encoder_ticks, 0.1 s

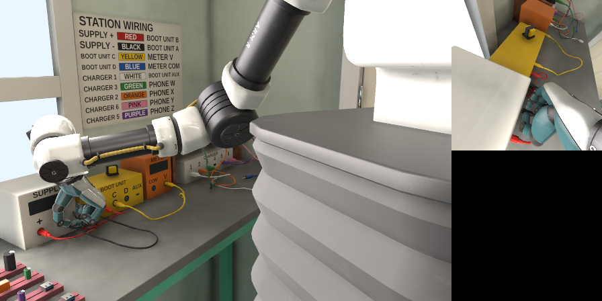R joints 0 40 80 18 -93 154, 317 -584 21, 36 -10 -93, -85 -45 -29, 0, tips 18 35 106, 18 56 109, 7 45 63, -10 43 56, -22 42 51. Torso joints 433. Base. Camera 323 219 361, -40 -89 -23, -91 41 0
2045,2501,2963,2258,987,3797,0,18,35,106,18,56,109,7,45,63,-10,43,56,-22,42,51,433,0,0,2048

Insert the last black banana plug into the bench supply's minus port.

2052,2500,2951,2255,991,3790,0,18,41,103,19,50,106,7,45,64,-10,43,56,-21,41,52,433,0,0,2048
